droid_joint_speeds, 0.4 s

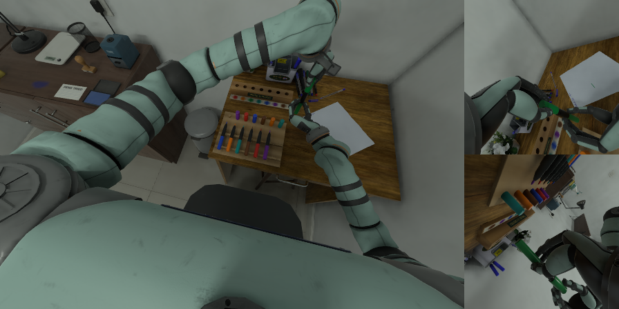R joints 9 27 -23 114 40 -14 -97, 512 -126 134, 100 -2 -1, 2 100 0, 10, tips 13 29 104, 18 51 105, 3 52 105. L joints 78 13 -48 82 74 -95 65, 525 -124 220, -5 -4 -100, -81 59 2, 9, tips 13 -29 105, 20 -51 105, 6 -50 105. Torso joints 230. Base. Camera 125 13 577, 33 11 -94, 22 -97 -3

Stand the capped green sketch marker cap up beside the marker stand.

[0.00, 0.00, 0.00, 0.00, 0.00, 0.01, 0.00, 1.00, 0.000, 0.000, 0.000, 0.000, 0.000, 0.000, 0.000, 0.000, 0.000, -0.03, 0.02, -0.10, 0.00, -0.05, 0.13, -0.01, 1.00, 0.000, 0.000, 0.000, 0.000, 0.000, 0.000, 0.000, 0.000, 0.000, 0.001, 0.000, 0.000, 0.000]
